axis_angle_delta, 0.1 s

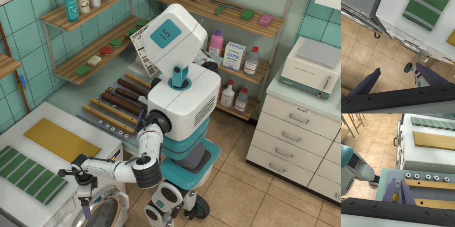R 296 6 863, 0 64 -77, 100 0 0, 20. L 150 517 947, 0 0 -100, 64 -77 -1, 128. Base. Camera -519 990 2254, 38 -60 -71, -82 -57 5

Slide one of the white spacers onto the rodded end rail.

right position: 2.5 -1.6 2.7; rotation: 0.00 -0.01 -1.00 4.7; gripper: 0.0
left position: 0.0 0.0 0.0
base: 0.0 0.0 0.0
